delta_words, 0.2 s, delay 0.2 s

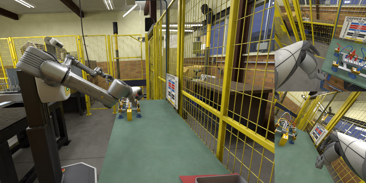R -9 256 827, 25 88 41, 46 -48 74, 12, tips 16 31 122, 18 71 123, 7 47 80, -11 44 71. L -333 265 1710, 37 82 -44, -77 0 -64, 47, tips 12 -8 133, 16 -94 135, 7 -47 80, -11 -43 71. Base. Camera 1369, -1 22 98, 100 4 0

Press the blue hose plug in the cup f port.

R right 0 tipaway 0 open 1t500500500i500500500m500500500r500500500 L left 1 away 2 tipaway 0 close 1t500500500i500500500m500500500r500499500 B500500500
